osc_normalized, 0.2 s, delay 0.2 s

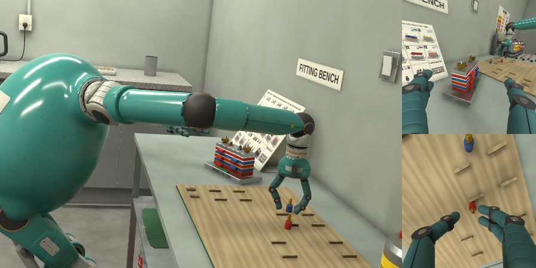R 483 -603 76, 0 0 -100, 71 -70 0, 33, tips 0 -25 146, 12 24 147, -12 25 147. L 556 10 129, 42 -90 -9, -91 -42 0, 126, tips 0 75 145, 12 -74 147, -12 -74 147. Base. Camera -487 -1551 583, 55 80 -24, 84 -54 11

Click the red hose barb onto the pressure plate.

[0.002, -0.003, 0.000, 0.000, 0.000, 0.000, 0.49, 0.000, 0.000, 0.000, 0.000, 0.000, 0.000, 0.000, 0.000, 0.000, 0.000, 0.000, 0.000, 0.000, 0.000, 0.000, -1.00, 0.000, 0.000, 0.000, 0.000, 0.000, 0.000, 0.000, 0.000, 0.000, 0.000, 0.000, 0.000]
